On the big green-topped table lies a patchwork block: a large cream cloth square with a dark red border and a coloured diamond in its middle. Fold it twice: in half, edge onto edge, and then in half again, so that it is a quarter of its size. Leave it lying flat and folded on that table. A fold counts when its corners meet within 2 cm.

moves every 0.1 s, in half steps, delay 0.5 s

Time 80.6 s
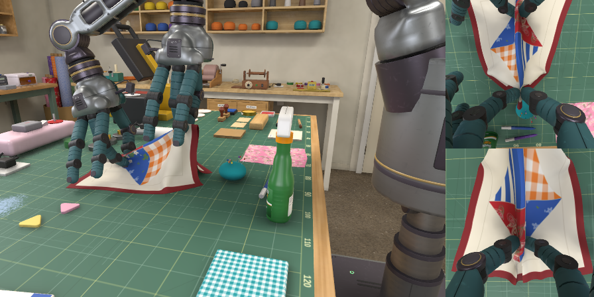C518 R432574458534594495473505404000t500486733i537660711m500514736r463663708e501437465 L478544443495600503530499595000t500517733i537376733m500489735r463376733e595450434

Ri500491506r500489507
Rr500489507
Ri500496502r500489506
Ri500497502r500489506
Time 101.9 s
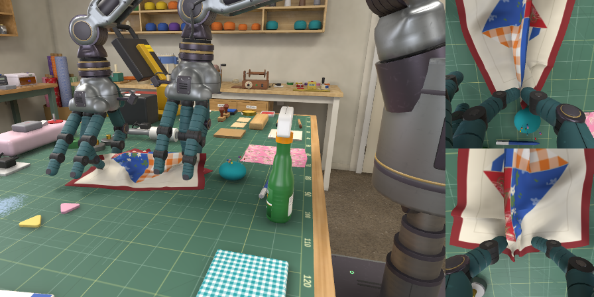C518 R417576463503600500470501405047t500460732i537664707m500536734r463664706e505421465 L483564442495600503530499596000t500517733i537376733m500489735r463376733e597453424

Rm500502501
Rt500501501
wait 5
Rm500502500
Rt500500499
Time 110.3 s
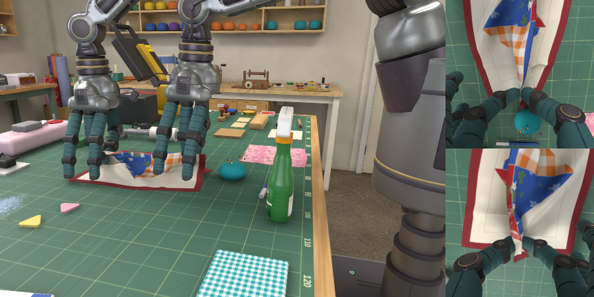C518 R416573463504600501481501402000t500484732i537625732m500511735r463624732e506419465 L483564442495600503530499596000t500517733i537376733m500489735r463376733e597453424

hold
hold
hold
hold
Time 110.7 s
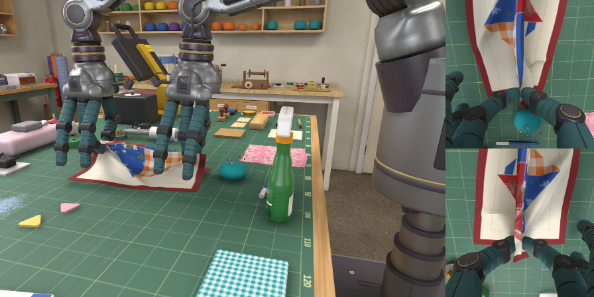C518 R414565463503600500474501403000t500484732i537625732m500511735r463624732e507418465 L483564442495600503530499596000t500517733i537376733m500489735r463376733e597453424

hold
hold
hold
hold
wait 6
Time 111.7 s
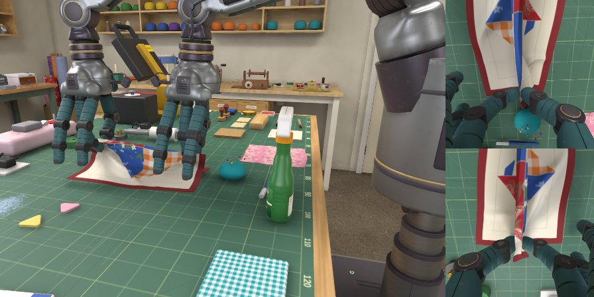C518 R413565463503600500473501404000t500484732i537625732m500511735r463624732e507418465 L483564442495600503530499596000t500517733i537376733m500489735r463376733e597453424

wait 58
R503480503 L507476502500500503500
R501462502 L507456502500498506500
R501438502498502501500 L508428501499498508500e515452466
R501426502 L511414501499500511500
R503420503499502498500 L510404499499500511500
R503418503499502498500 L506404500502500509500
R501416507499504498500 L503406500502502506500
R502414511499508498500 L500412494500506503500e507478499
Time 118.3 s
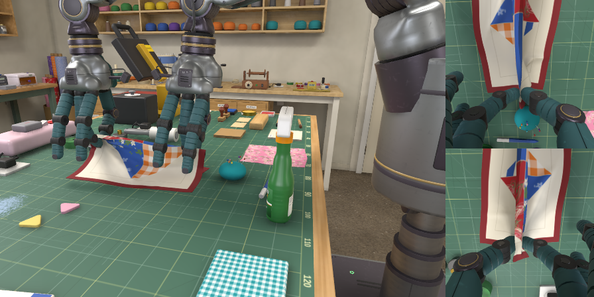C518 R413558463503600500473501404000t500484732i537625732m500511735r463624732e508413466 L483556443490600502529501596000t500517733i537376733m500489735r463376733e599444417

R509428526497518500500 L493428482497518503500
R514448541497530500500 L485452470494530505500
R516470549496534501500 L479470466494534508500
R518482548496534501500 L476482468492534509500
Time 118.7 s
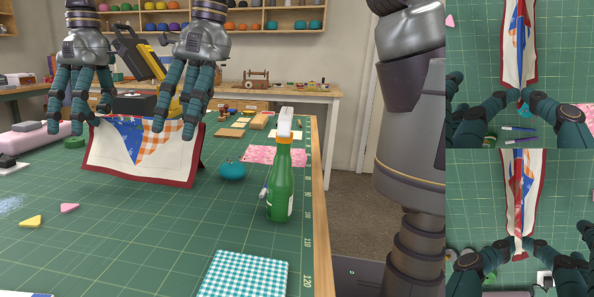C518 R413541464502600499471500404000t500484732i537625732m500511735r463624732e512404467 L483537442482598501529504596000t500517733i537376733m500489735r463376733e605427410

R519490547496534501500 L474490470491532511500
R522490544497534503500 L474492472490530513500
R525490542497534503500 L474492475489530515500
R528490539497532503500 L472494477487530516500
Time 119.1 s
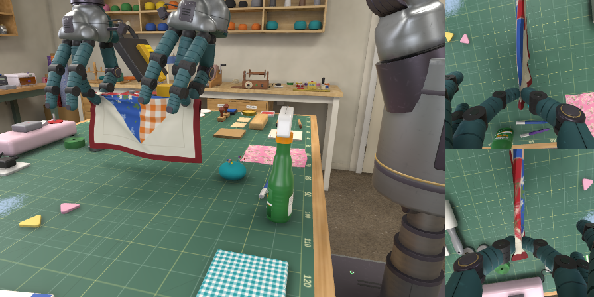C518 R414530471501600497453497412000t500484732i537625732m500511735r463624732e517396470 L480525437478597501547510588000t500517733i537376733m500489735r463376733e607424407

R530492538497532503500 L468494478486530517500
R530496535497532503500 L466496479485528516500
R530496532498532501500 L464496483485528516500e493526498
R532496531498532501500 L464496486483528517500
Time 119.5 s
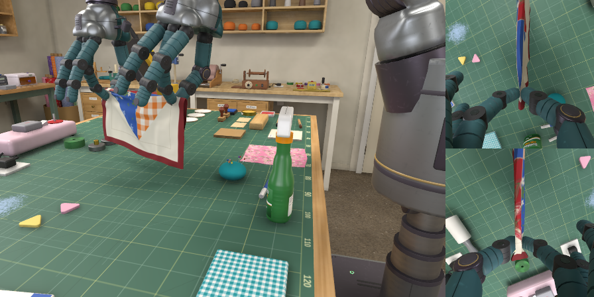C518 R418529480497600494432493427000t500484732i537625732m500511735r463624732e521389474 L473524430470595501566520573000t500516733i537376733m500489735r463376733e607425403

R533494527500532503500 L463498487483528517500
R536494524498530504500 L462498490482526518500
R537494521498530504500 L461498491480526520500
R535496520500530503500 L461498494480526520500
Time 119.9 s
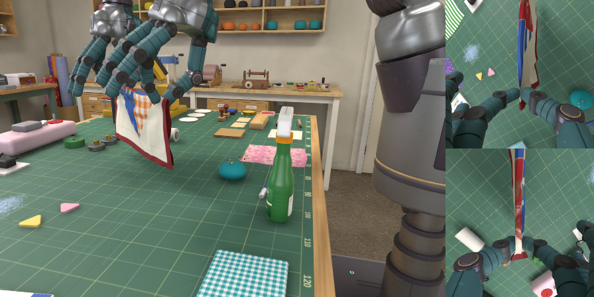C518 R424529487493599493416490447000t500484732i537625732m500511735r463624732e526383476 L464524426460592499578534553000t500516733i537376733m500489735r463376733e608428401

R534498515501530502500 L461498497480524520500
R536498514501530502500 L460500500480522520500
R538498510500530503500 L460502503478522521500
R538498510500530503500 L460500505477522522500
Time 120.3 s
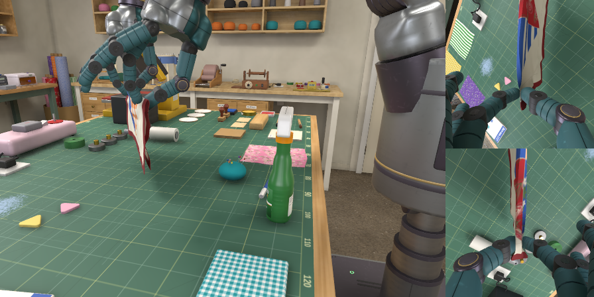C518 R431529492487599495406486469000t500484732i537625732m500511735r463624732e532376477 L455524423450586497582549530000t500516733i537376733m500489735r463376733e607430401

R538498507501528502500 L462498508477520522500e487520516
R537498503501528502500 L462500508477520522500e489520518
R534498503501528502500 L462502508477520522500e488520520
R533500501501526502500 L464500510477518522500e487520524
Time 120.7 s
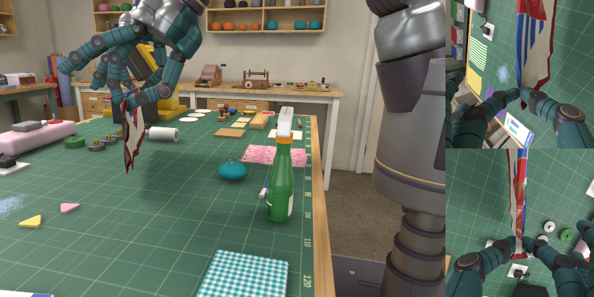C518 R438529495483599498402483493000t500484732i537625732m500511735r463624732e537371476 L445525422439579495579562506000t500516733i537376733m500489735r463376733e606433402

R527500501500520500500 L474500509482514518500
R518498503500514500500 L484498509488510513500
R511496504 L494496505
hold
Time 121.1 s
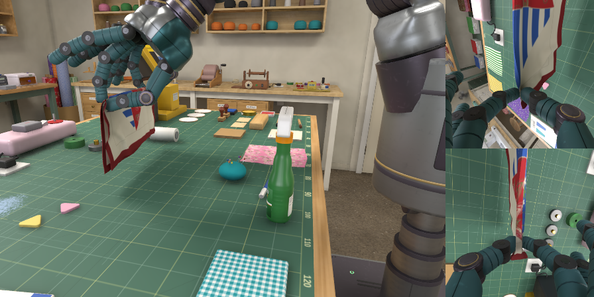C518 R445530496480598503403480515000t500484732i537625732m500511735r463624732e542367473 L435525423427568494568571483000t500516733i537376733m500489735r463376733e604435405

hold
hold
hold
hold
